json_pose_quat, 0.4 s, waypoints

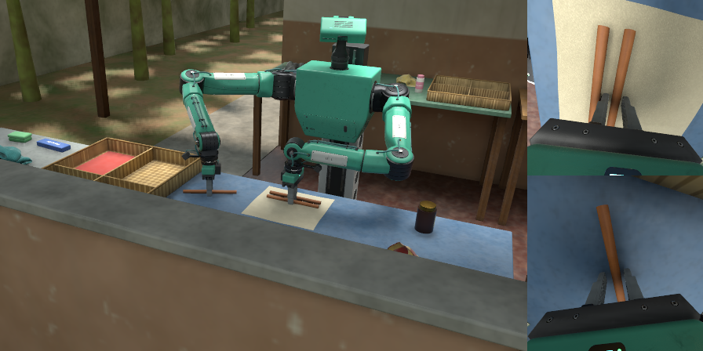R 582 -341 14, 0 1 -100, -91 -42 0, 31. L 513 -21 17, 0 1 -100, 100 0 0, 23. Base. Camera 2157 549 903, -84 -35 -41, -40 92 2
{"right": {"position": [0.582, -0.341, 0.014], "rotation": [0.003, -0.842, 0.539, 0.003], "gripper": 0.031}, "left": {"position": [0.513, -0.021, 0.017], "rotation": [0.002, -0.707, -0.707, -0.004], "gripper": 0.023}, "base": [0.000, 0.000, 0.000]}

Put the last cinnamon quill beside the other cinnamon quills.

{"right": {"position": [0.583, -0.341, 0.014], "rotation": [0.001, -0.842, 0.539, 0.002], "gripper": 0.025}}
